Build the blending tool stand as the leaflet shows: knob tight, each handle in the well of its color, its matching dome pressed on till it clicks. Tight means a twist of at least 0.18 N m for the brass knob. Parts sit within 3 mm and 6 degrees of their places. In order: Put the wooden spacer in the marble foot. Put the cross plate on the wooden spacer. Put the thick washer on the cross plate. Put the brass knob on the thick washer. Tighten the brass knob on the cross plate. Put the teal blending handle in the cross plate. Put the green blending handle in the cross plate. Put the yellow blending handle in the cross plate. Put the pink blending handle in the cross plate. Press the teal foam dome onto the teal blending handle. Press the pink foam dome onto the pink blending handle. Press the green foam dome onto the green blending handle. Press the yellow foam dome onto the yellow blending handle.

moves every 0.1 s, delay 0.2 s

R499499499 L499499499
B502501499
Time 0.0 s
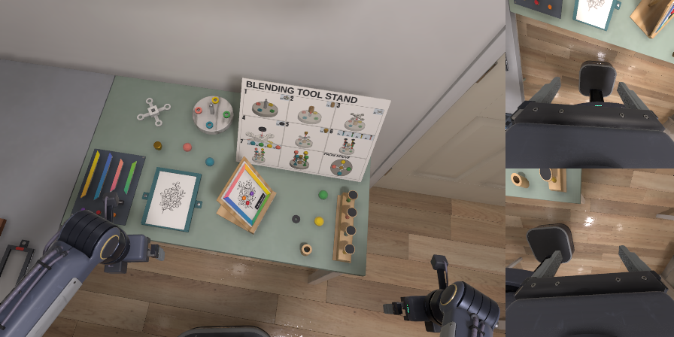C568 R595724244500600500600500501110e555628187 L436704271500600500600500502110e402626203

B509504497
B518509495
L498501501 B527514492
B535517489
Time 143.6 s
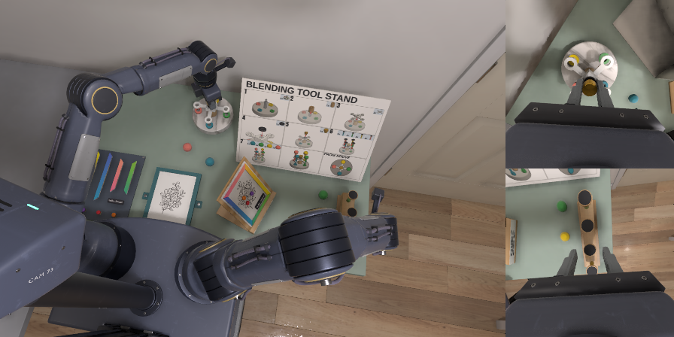C568 R574746297505597525598499482048e524630265 L468758403500600499546499411026e415670353

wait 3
L499499499500501500500
L499498499500502500500
L499498499500504500500
L499497499500506500500
L499497499500507500500
L499497499501507500500
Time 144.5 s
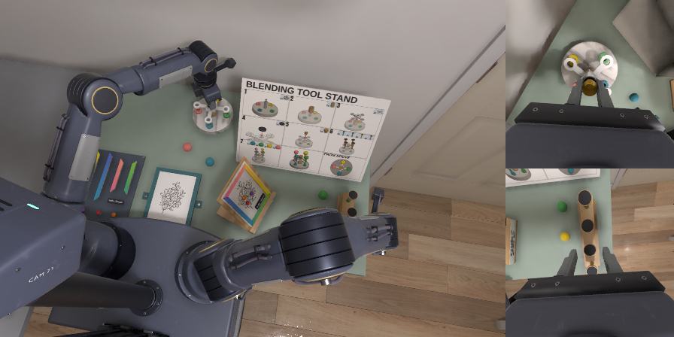C568 R574746297505597525598499482048e524630265 L467758403500600499543499410026e415670353

L499497499501508499500
L499497499500508499500
L499498499500508500500
L500498500500507500500
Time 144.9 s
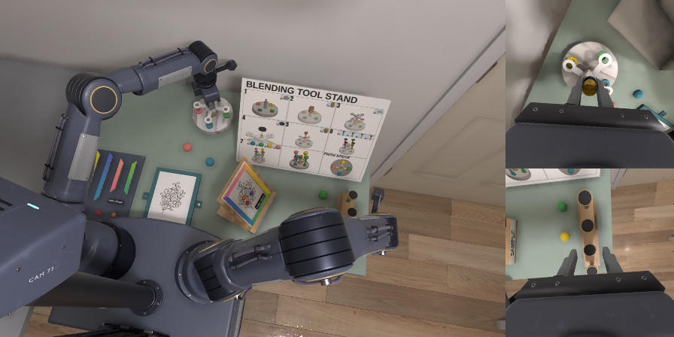C568 R574746297505597525598499482048e524630265 L467758403500600500534500406026e414669353

L500498500500505500500
hold
hold
L499498499500501500522
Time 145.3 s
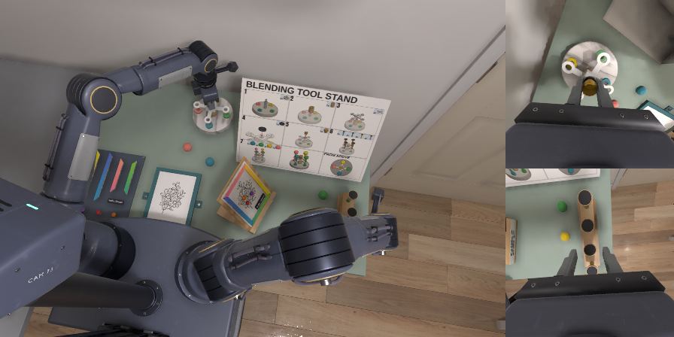C568 R574746297505597525598499482048e524630265 L468758403499600499527500404026e414670353

hold
hold
hold
hold
hold
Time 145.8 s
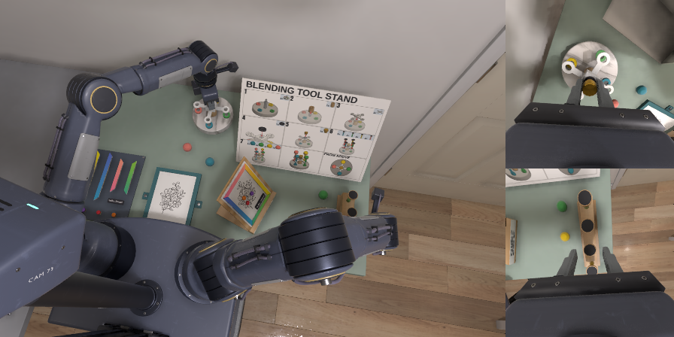C568 R574746297505597525598499482048e524630265 L468758403499600499527500404041e414670353

hold
L499497500
L499494499
L499490499
L499486498
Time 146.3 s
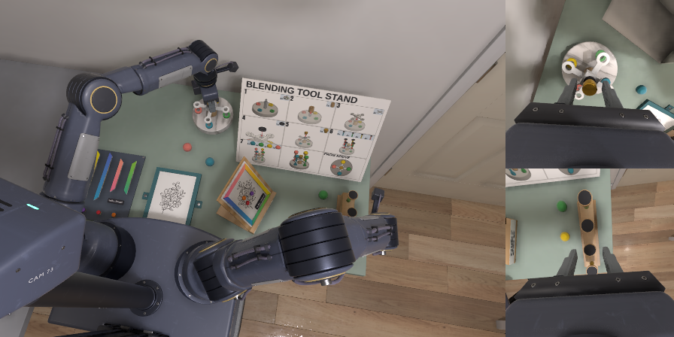C568 R574746297505597525598499482048e524630265 L468757403499600499526500404048e414670353

L499482499
L499481499
L498482499
L498484499
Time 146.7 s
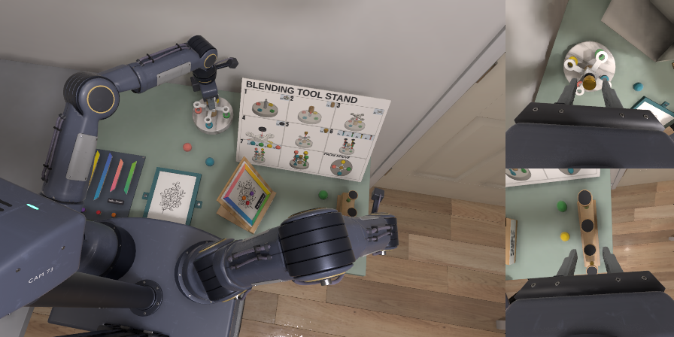C568 R574746297505597525598499482048e524630265 L468751403499600499526500404048e413667352

L499489500
L499493500
hold
hold
